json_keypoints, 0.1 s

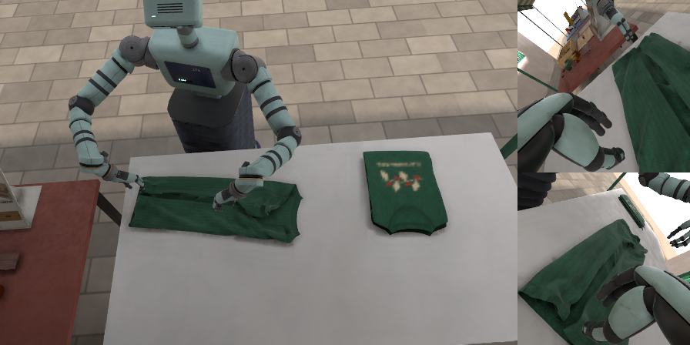R 546 -120 82, 6 1 -100, -18 98 0, 30, tips 12 18 105, 18 61 105, 3 61 105. L 575 274 173, 0 0 -100, -49 87 0, 28, tips 13 -19 104, 18 -60 105, 3 -60 105. Base. Camera 1029 548 1284, -47 -15 -87, -25 97 -4
{"right": {"points": [538.3, -121.7, 201.3, 550.4, -144.9, 81.5, 541.2, -95.4, 81.6], "thumb": [12.4, 17.9, 104.6], "index": [17.7, 60.8, 105.1], "middle": [3.3, 60.8, 105.4]}, "left": {"points": [575.0, 274.0, 292.6, 563.3, 295.4, 172.7, 586.7, 253.3, 172.6], "thumb": [12.6, -19.0, 104.3], "index": [18.0, -59.9, 105.4], "middle": [3.1, -59.6, 105.5]}, "base": [0.0, 0.0, 0.000]}

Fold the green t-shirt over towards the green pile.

{"right": {"points": [532.1, -108.2, 201.8, 544.5, -131.2, 82.0, 534.4, -81.8, 82.1], "thumb": [12.4, 18.0, 104.6]}, "left": {"points": [574.2, 273.5, 293.2, 562.6, 295.0, 173.2, 586.0, 252.8, 173.1], "thumb": [12.6, -19.1, 104.3], "index": [18.0, -60.2, 105.5], "middle": [3.0, -59.5, 105.5]}, "base": [7.3, -5.4, -0.015]}
